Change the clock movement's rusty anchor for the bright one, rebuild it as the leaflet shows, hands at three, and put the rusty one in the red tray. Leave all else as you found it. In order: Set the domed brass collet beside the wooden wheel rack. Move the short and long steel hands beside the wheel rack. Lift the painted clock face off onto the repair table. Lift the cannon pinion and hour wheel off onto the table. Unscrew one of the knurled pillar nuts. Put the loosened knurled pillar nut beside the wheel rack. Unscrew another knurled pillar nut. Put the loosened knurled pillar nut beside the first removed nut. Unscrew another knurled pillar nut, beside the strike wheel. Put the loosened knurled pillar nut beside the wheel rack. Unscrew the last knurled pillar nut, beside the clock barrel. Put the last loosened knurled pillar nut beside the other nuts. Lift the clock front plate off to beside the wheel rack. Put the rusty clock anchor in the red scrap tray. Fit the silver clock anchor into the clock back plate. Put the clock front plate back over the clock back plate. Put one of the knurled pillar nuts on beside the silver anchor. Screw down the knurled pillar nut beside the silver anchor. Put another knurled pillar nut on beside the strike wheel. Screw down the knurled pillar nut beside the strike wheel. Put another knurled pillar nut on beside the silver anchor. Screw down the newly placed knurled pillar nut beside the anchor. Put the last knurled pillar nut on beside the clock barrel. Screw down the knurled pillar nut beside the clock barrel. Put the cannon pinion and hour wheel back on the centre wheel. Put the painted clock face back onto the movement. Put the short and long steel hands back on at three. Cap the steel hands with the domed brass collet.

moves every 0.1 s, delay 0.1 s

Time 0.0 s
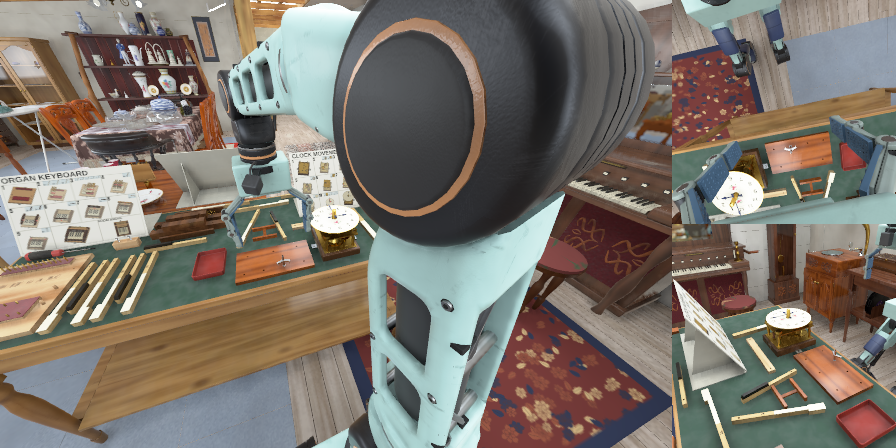C535 R466579351499600499406498465138e513506277

hold
B504499500
B515497500
B529493500
B542490500
B551488500
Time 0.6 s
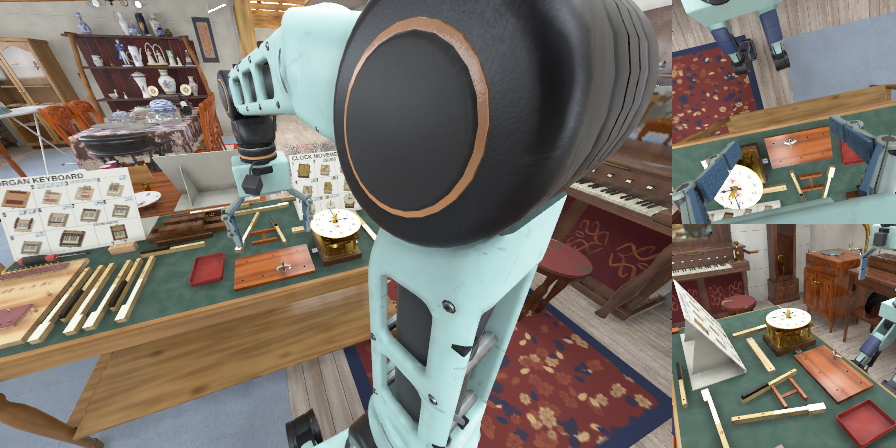C535 R466579351498600500406498465138e514506275

B556488499
B555488499
B551488500
B543490500
B531493500
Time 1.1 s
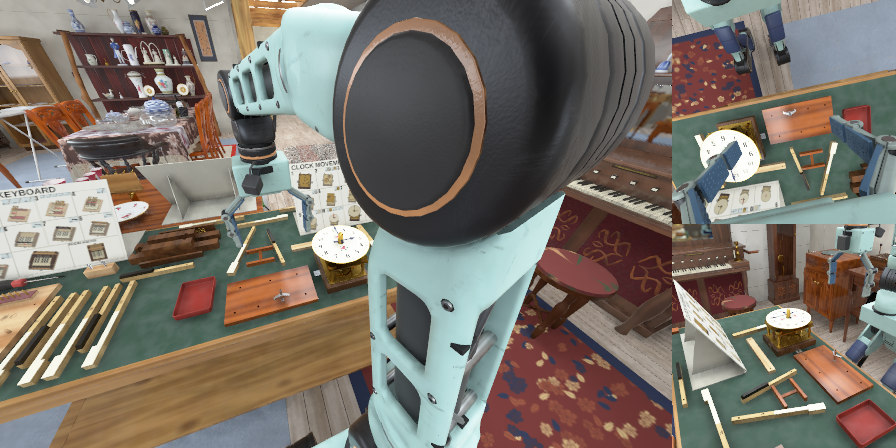C535 R466579351499600499406498465138e514506277

B517496500
hold
hold
hold
hold
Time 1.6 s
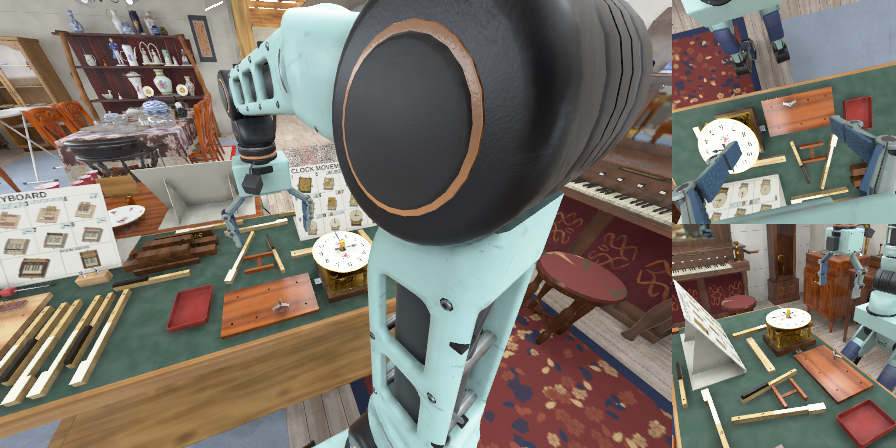C535 R466579351498600499406498465138e513506278

hold
R506502515504500502500
R511504531509500503500
R515504538510500504500
R515503537510500504500
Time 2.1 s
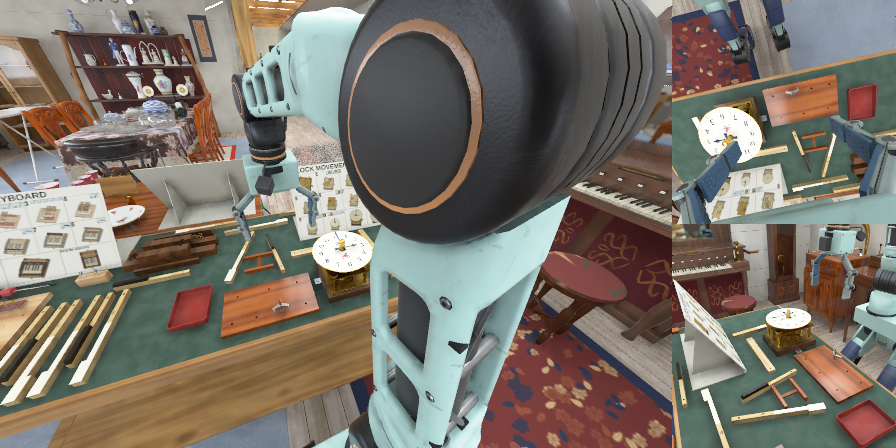C535 R468580357496600506406498465138e514506277

R516503537511500504500
R515504537511500504500
R515504537511500504500
R514504537511500504500
R514504537512500505500
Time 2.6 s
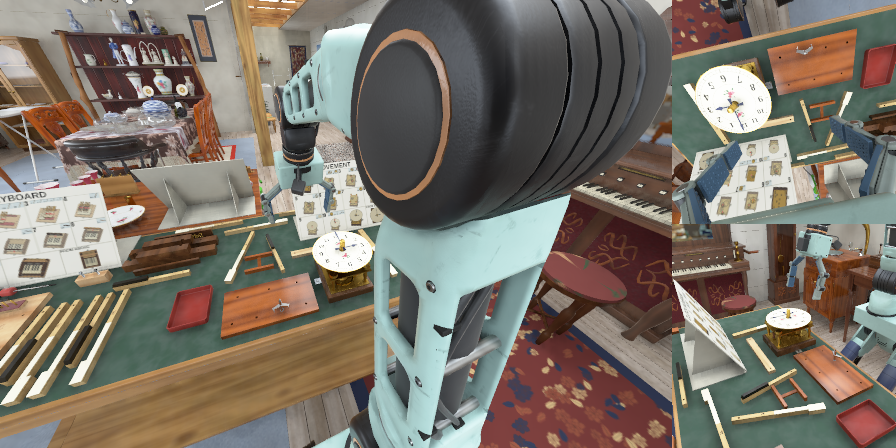C535 R477583378489596524407498464138e515506279

R514504537511500504500
R514503536511500504500
R515503536511500504500
R515503536511500504500
R514504537511501505500
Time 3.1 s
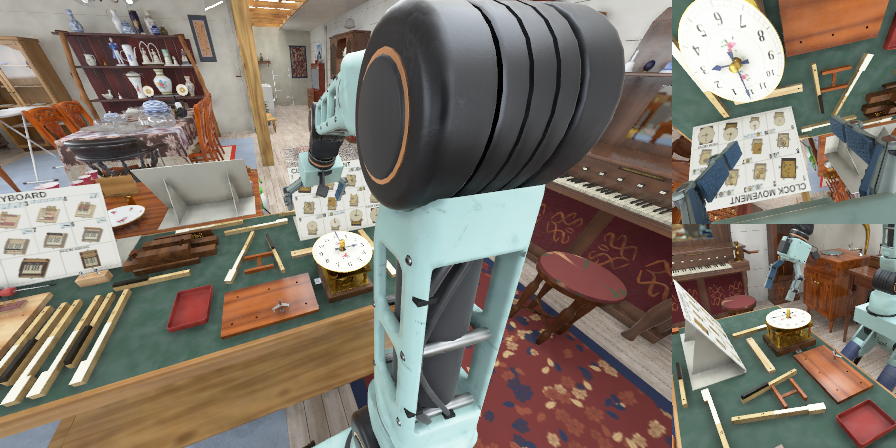C535 R485585400481588544407498463138e515507283

R513505537511500505500
R513504537511500504500
R514504537512500504500
R514503535511500504500
R515502536511500504500
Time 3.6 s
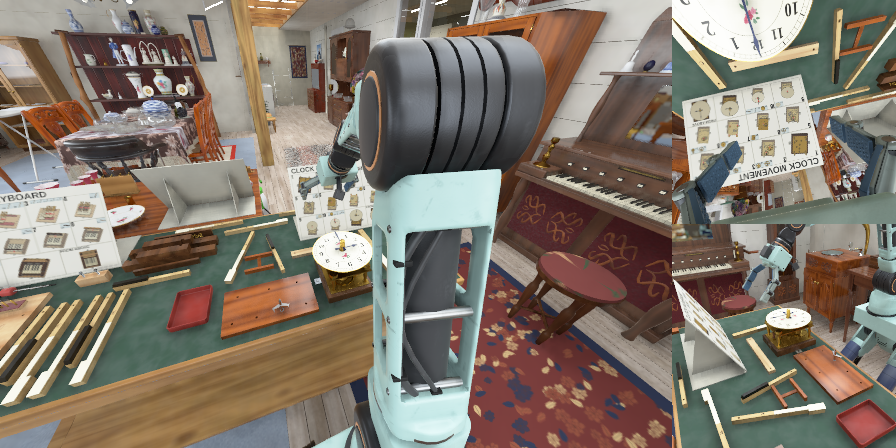C535 R492587418474577559407497463138e516509292

R513502538511500505500
R513503538511500505500
R513503537511500504500
R514502537512500504500
R514502534511500504500
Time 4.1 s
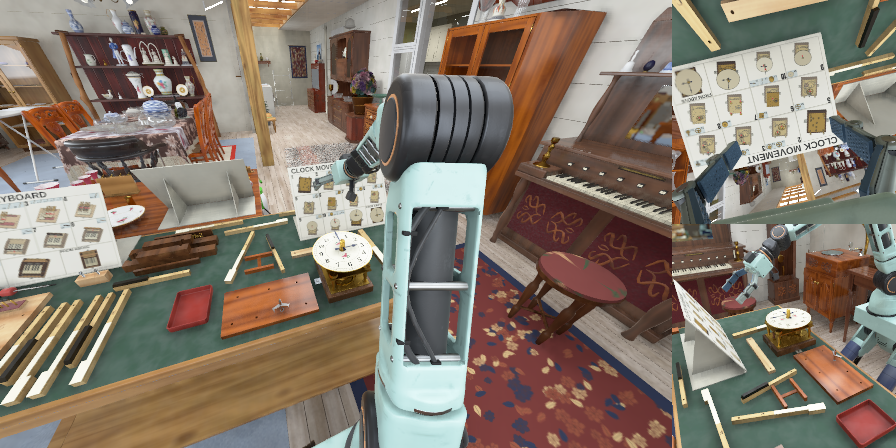C535 R501589440469560573407498462138e522514306

R510500521507501503500
R502499507
hold
hold
R505503509501500501460
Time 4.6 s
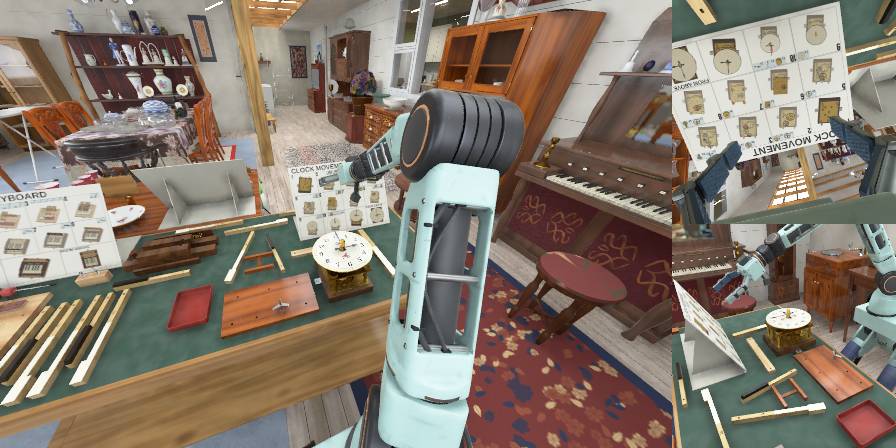C535 R504590447468553578407498463138e531518312

R510506517502500501460
R513508521502499501460
R512506520502499501460
R512506520503500501460
R513507521503501501460
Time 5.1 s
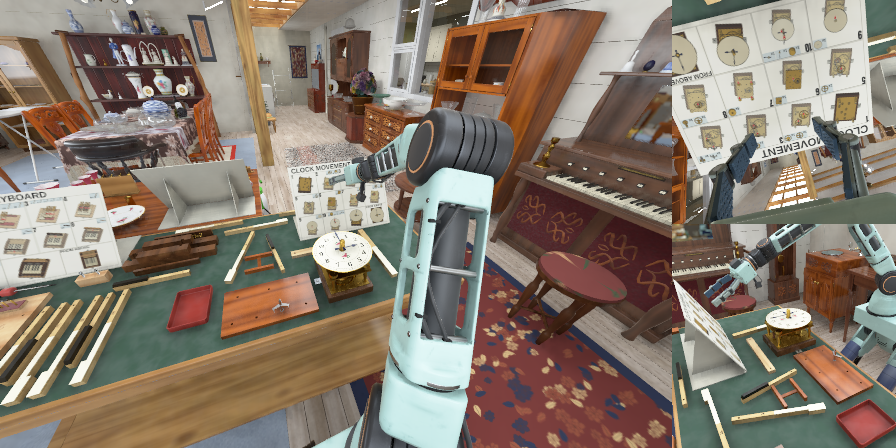C535 R510593456466550580407498462088e535523319

R515507521503500501461
R514507521502500501500
R515507521502500501500
R512507520502500501500
R509505512
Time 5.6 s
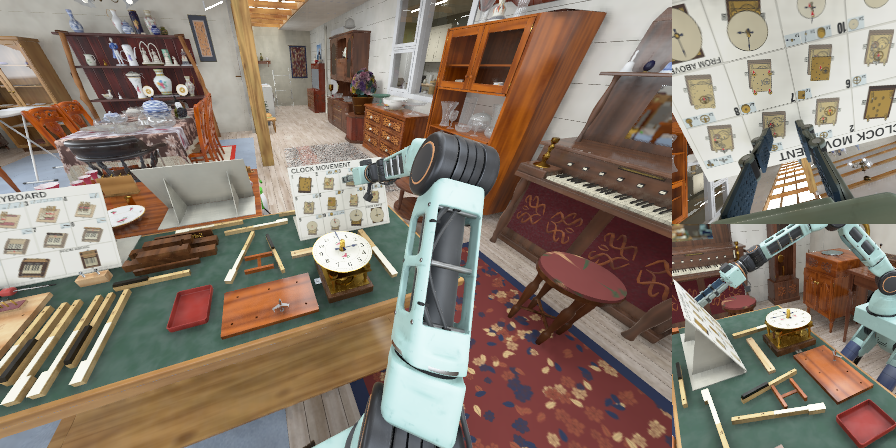C535 R518597468465546581408497462042e541532328

hold
R500499500501500500500
hold
hold
hold
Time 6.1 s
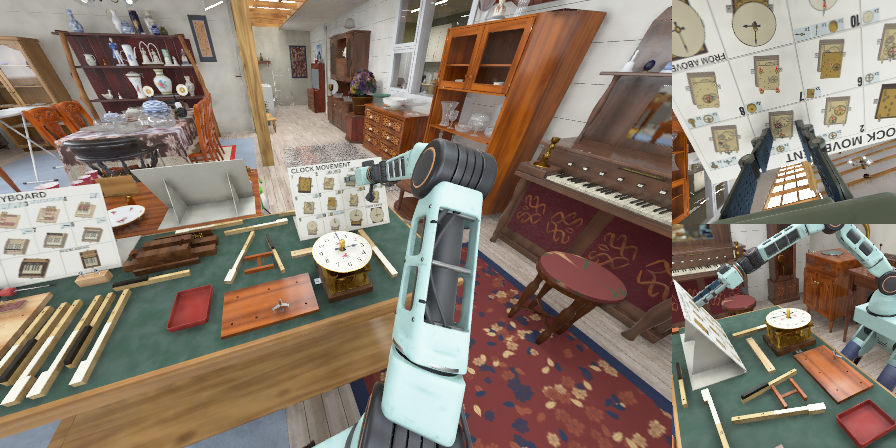C535 R519598470465545582408497462042e543535330

hold
R497498484495500498500
R495496467489500496500
R494493460487500494500
R496496462486501494500
R495497462486501494500
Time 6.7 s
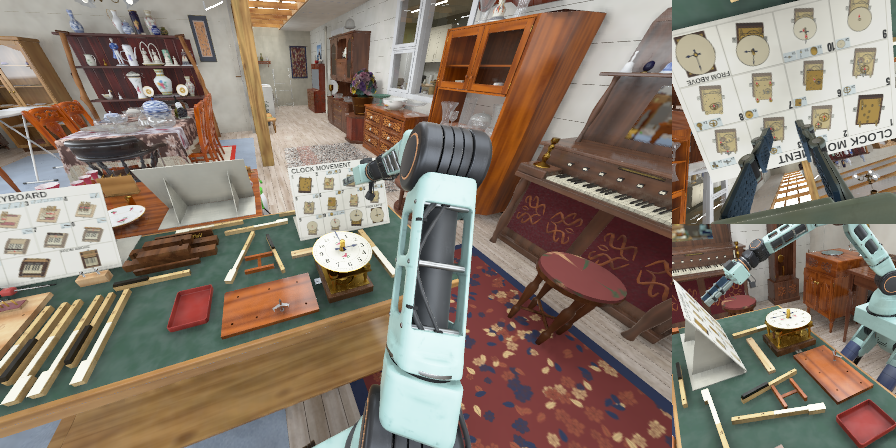C535 R517596459468556576407498462042e533526324

R495496462486500495500
R496496463486500495500
R496496463486500494500
R495495461486500494500
R496495460485500494500
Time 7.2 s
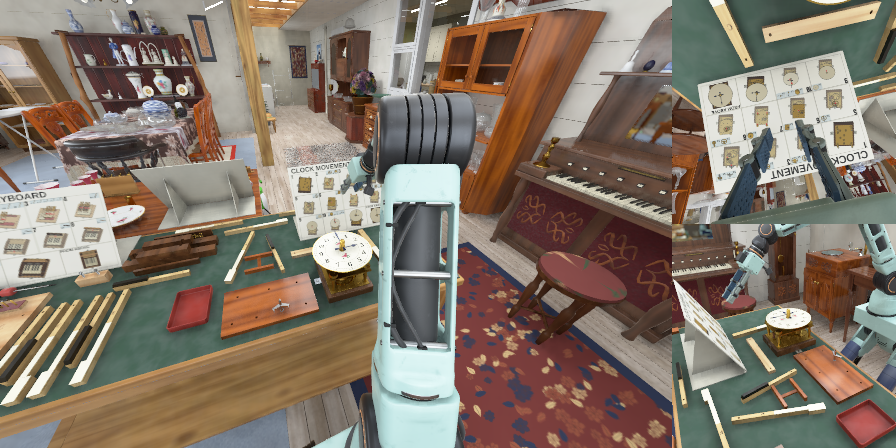C535 R514594438475576560407498463042e521517312

R496495461485500494500
R496495462486500494500
R496495462486500494500
R496495463487500495500
R497497477491500497500
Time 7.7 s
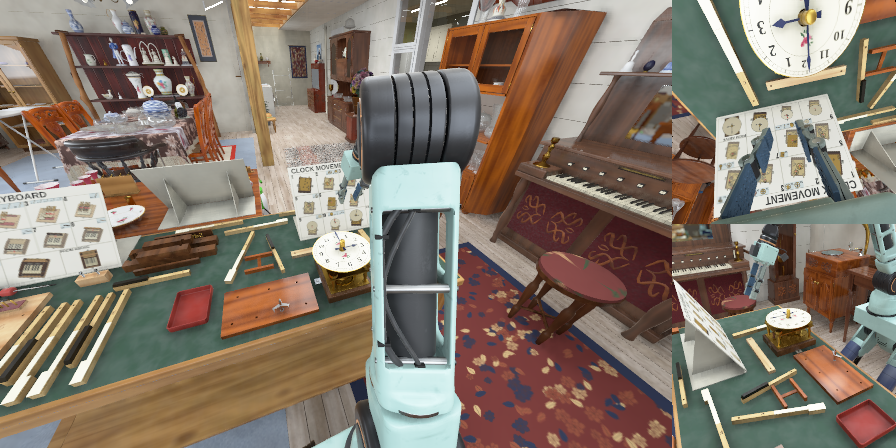C535 R512591419483590541407498464042e516513304

hold
hold
R500500500
hold
hold
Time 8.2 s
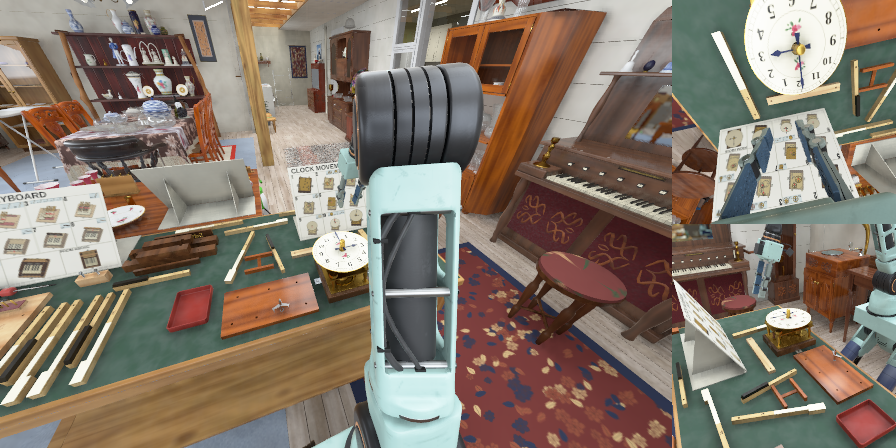C535 R511590412486594531407498464042e515513302

R498503489496500498500
R495506477491500496500
R494507472489500496500
R495508472489500496500
R495508472489500496500
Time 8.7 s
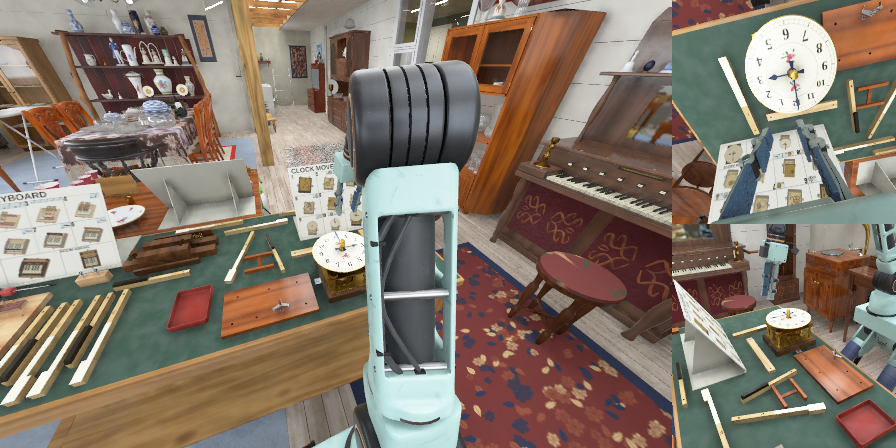C535 R509592402491598519406498465042e514512301

R494508472489500496500
R495507472489500495500
R496506475490499496500
R497504485494499498500
R499502495
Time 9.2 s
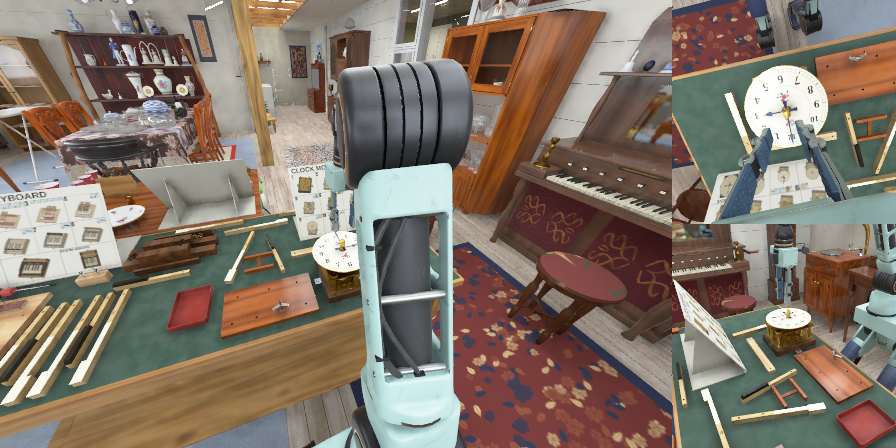C535 R506596388498600501407499464042e511512300

hold
hold
R500505499499501500492
R500511497
R500513496
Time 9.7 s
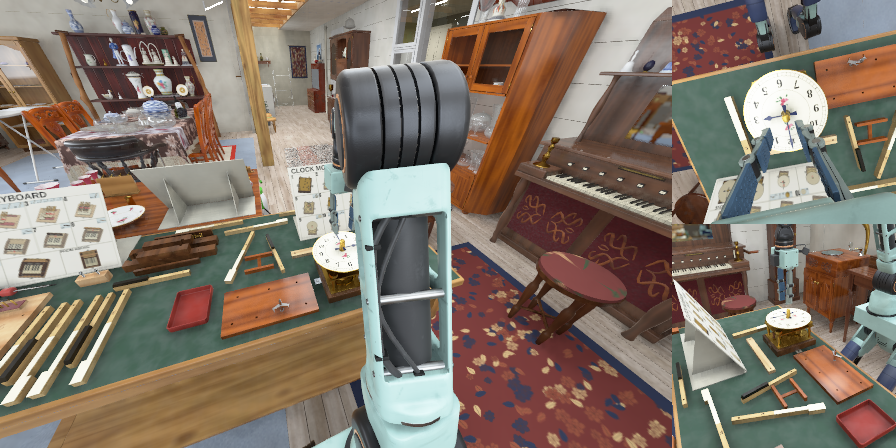C535 R506598387499600499406498465035e511512300

R499512495
R499512495
R499511496
R500506498
hold
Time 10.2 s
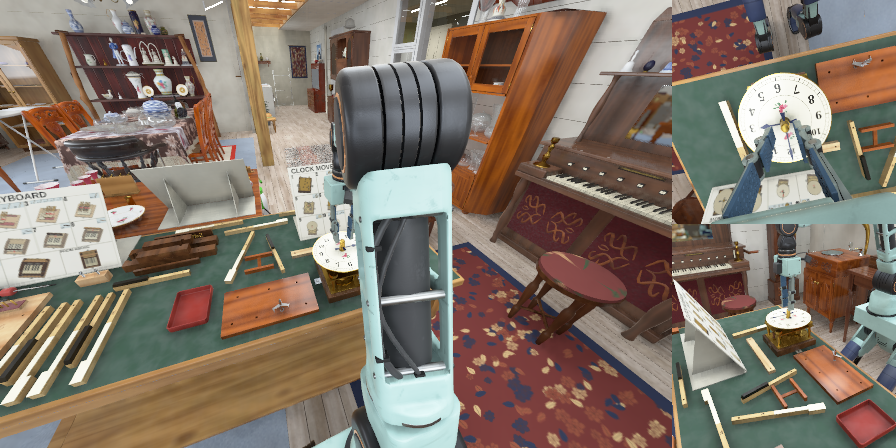C535 R506604385498600499406498465034e511512300

hold
R500503501
R499506501
R499507501
R499506501
R499506501
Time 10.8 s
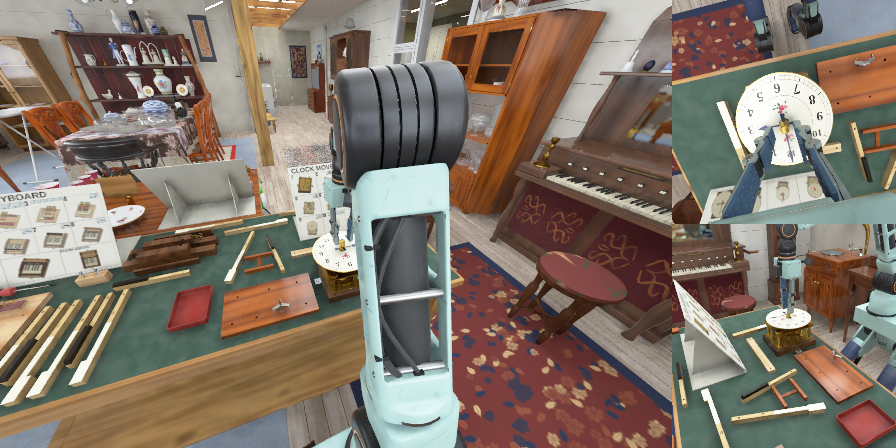C535 R506606385498600499406498465034e511512301

R500506501
R500504500
hold
hold
hold
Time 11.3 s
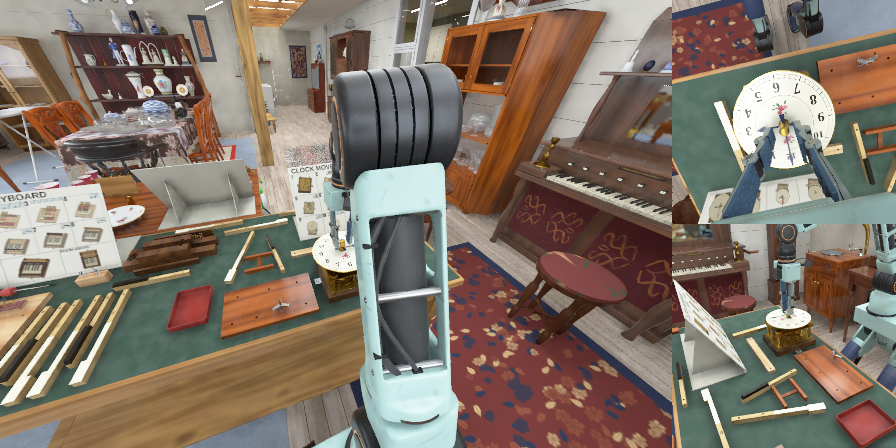C535 R506609385498600499406498465034e510513301

hold
R500500500500499500473
R500499499
hold
hold
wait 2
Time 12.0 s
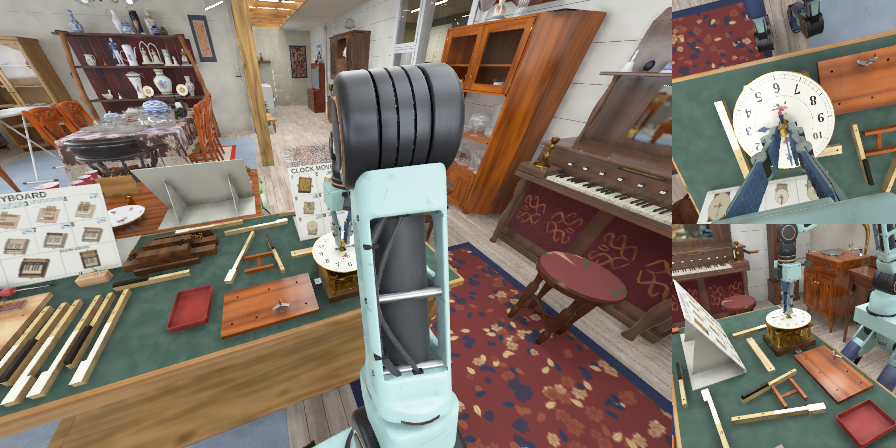C535 R505608385498600499407498464015e511512301

hold
hold
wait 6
R500500499
hold
hold
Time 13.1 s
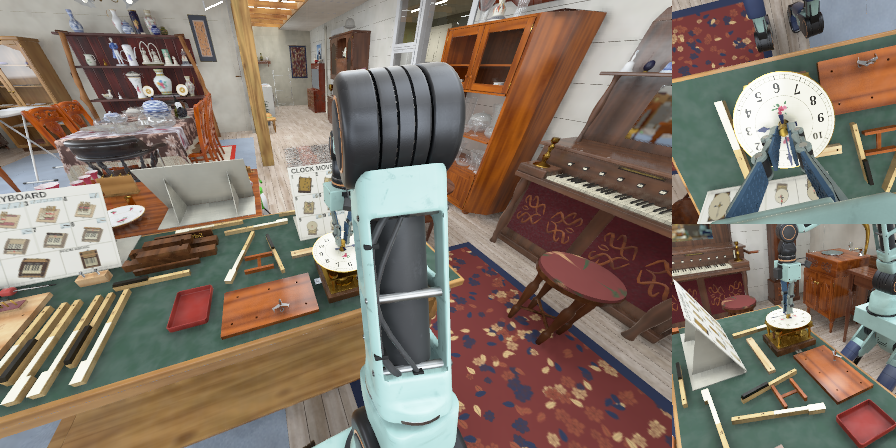C535 R505608385498600500407498464015e511512301

hold
R500499499
R500498499
R500497500
R500497501
R500497501
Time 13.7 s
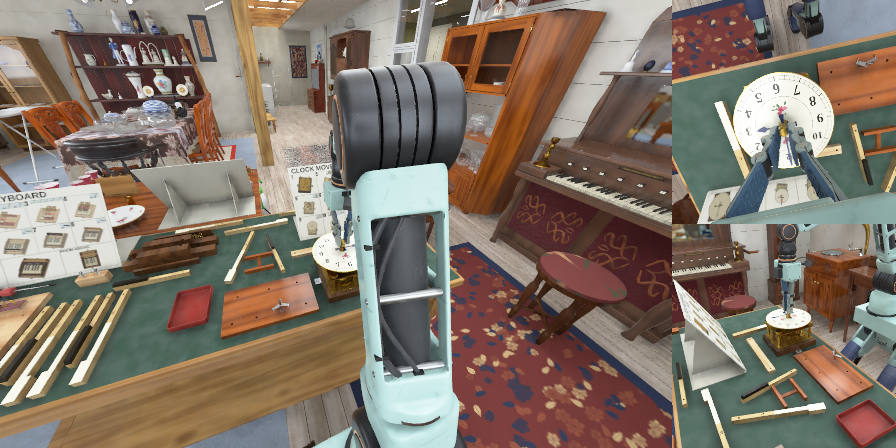C535 R505608384498600499407498464015e511512301

R500498500
R500498500
R500497500
R500496500
R500496500
